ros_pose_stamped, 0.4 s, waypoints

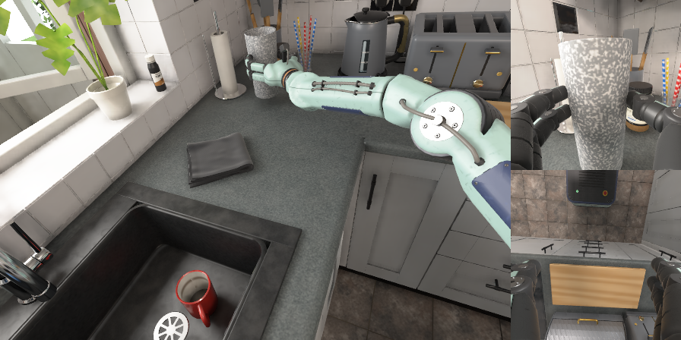R 528 66 1260, 0 0 -100, 0 100 0, 152, tips 0 -92 177, 15 90 178, -15 90 178. L 760 949 1087, 70 72 -2, 72 -70 0, 77, tips 0 53 177, 15 -47 178, -15 -46 178. Camera -76 560 1449, 64 38 -67, 40 -91 -13
right_pose: {position: {x: 0.5282, y: 0.0660, z: 1.2596}, orientation: {x: -0.001, y: -1.000, z: 0.000, w: 0.000}}
right_gripper: {position: 0.1523}
right_thumb: {thumb_x: 0.0000, thumb_y: -0.0918, thumb_z: 0.1767}
right_index: {index_x: 0.0152, index_y: 0.0901, index_z: 0.1782}
right_middle: {middle_x: -0.0152, middle_y: 0.0901, middle_z: 0.1782}
left_pose: {position: {x: 0.7602, y: 0.9489, z: 1.0871}, orientation: {x: -0.657, y: -0.277, z: -0.646, w: 0.274}}
left_gripper: {position: 0.0768}
left_thumb: {thumb_x: 0.0000, thumb_y: 0.0528, thumb_z: 0.1765}
left_index: {index_x: 0.0152, index_y: -0.0469, index_z: 0.1780}
left_middle: {middle_x: -0.0152, middle_y: -0.0461, middle_z: 0.1780}

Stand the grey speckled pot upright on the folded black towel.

right_pose: {position: {x: 0.5280, y: 0.0652, z: 1.2597}, orientation: {x: -0.001, y: -1.000, z: -0.001, w: 0.000}}
left_pose: {position: {x: 0.6153, y: 0.9541, z: 1.1069}, orientation: {x: -0.634, y: -0.323, z: -0.627, w: 0.318}}
left_gripper: {position: 0.0619}
left_thumb: {thumb_x: 0.0000, thumb_y: 0.0268, thumb_z: 0.1725}
left_index: {index_x: 0.0152, index_y: -0.0258, index_z: 0.1749}
left_middle: {middle_x: -0.0152, middle_y: -0.0250, middle_z: 0.1750}
